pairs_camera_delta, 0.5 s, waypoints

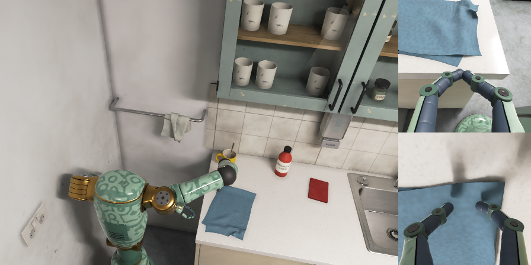R 118 291 1677, -5 77 64, 37 -58 73, 22, tips 0 -17 96, 0 16 96. L -29 390 1490, 79 56 24, -21 62 -76, 0, tips 0 2 94, 0 -5 97. Camera 1307, 5 -77 -64

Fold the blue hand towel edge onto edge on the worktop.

R: position x=+6 y=+7 z=+8 grip=+1 thumb thumb_x=+0 thumb_y=+0 thumb_z=+0 index index_x=+0 index_y=+0 index_z=+0 | L: position x=+1 y=+0 z=+0 rotation rx=-0.3 ry=+0.3 rz=+0.2 thumb thumb_x=+0 thumb_y=-2 thumb_z=+0 index index_x=+0 index_y=+6 index_z=-3
